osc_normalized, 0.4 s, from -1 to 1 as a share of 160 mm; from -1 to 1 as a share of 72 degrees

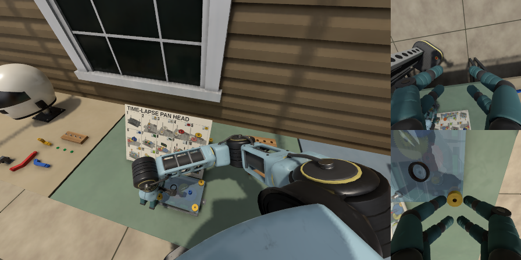R 357 14 88, 8 8 -99, -71 70 0, 26, tips 19 -22 131, 19 20 131, -19 9 128, -19 -12 128. L 236 473 371, 0 0 -100, 82 57 0, 40, tips 19 28 131, 19 -28 131, -19 -28 131, -19 27 131. Base. Head -30 48. Camera 120 -37 676, 58 -34 -74, -50 -87 0

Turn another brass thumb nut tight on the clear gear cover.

[-0.086, 0.015, 0.002, 0.005, 0.006, 0.648, 0.49, -0.003, 0.006, 0.000, 0.000, 0.000, 0.000, 0.000, 0.067, 0.020, 0.000, -0.050, 0.020, 0.000, 0.000, 0.000, 0.000, 0.000, 0.000, 0.28, 0.000, 0.000, 0.000, 0.000, 0.000, 0.000, 0.000, 0.000, 0.000, 0.000, 0.000, 0.000, 0.000, 0.000, 0.000, 0.000, 0.000]
